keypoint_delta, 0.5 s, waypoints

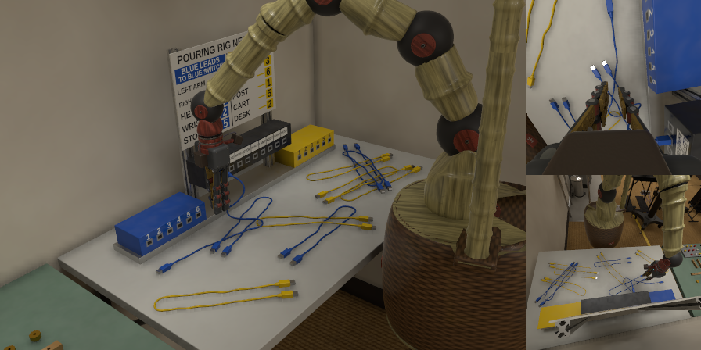R -164 737 1328, 0 100 0, -64 0 77, 21. Base. Camera 864, -2 44 90, 100 6 0

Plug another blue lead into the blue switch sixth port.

R490592477512499515489500483 B500500500
